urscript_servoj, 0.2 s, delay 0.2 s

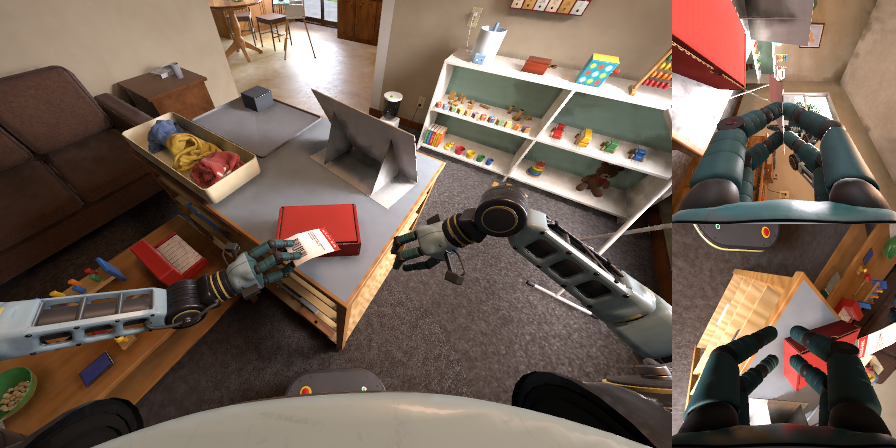R joints 9 61 -16 133 81 -79 -43, 368 -169 957, 10 50 -86, -1 87 50, 12, tips 18 -14 131, 19 14 131, -19 14 131, -19 -14 131. L joints 74 73 -124 128 -118 -34 -9, 381 77 990, 47 -88 0, 0 0 100, 0, tips 18 4 130, 19 -7 130, -19 -6 130, -19 5 130. Torso joints 722. Base. Head -3 53. Camera 126 -6 1418, 60 -3 -80, -5 -100 0
servoj([0.1556, 1.0642, -0.2787, 2.3150, 1.4146, -1.3822, -0.7439]) # right
rq_move(228) # right
set_thumb([0.018, -0.014, 0.131]) # right
set_index([0.019, 0.014, 0.131]) # right
set_middle([-0.019, 0.014, 0.131]) # right
set_ring([-0.019, -0.014, 0.131]) # right
servoj([1.2919, 1.2779, -2.1593, 2.2278, -2.0635, -0.5892, -0.1543]) # left
rq_move(255) # left
set_thumb([0.018, 0.004, 0.130]) # left
set_index([0.019, -0.007, 0.130]) # left
set_middle([-0.019, -0.006, 0.130]) # left
set_ring([-0.019, 0.005, 0.130]) # left
set_torso([0.722])
set_base([0.000, 0.000, 0.0000])
set_head([-0.0507, 0.9188])

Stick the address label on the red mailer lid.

rq_move(229) # right
servoj([1.2920, 1.2774, -2.1591, 2.2273, -2.0626, -0.5890, -0.1548]) # left
set_thumb([0.018, -0.014, 0.120]) # left
set_index([0.019, 0.022, 0.110]) # left
set_middle([-0.019, 0.017, 0.116]) # left
set_ring([-0.019, -0.016, 0.118]) # left
set_head([-0.0496, 0.9186])
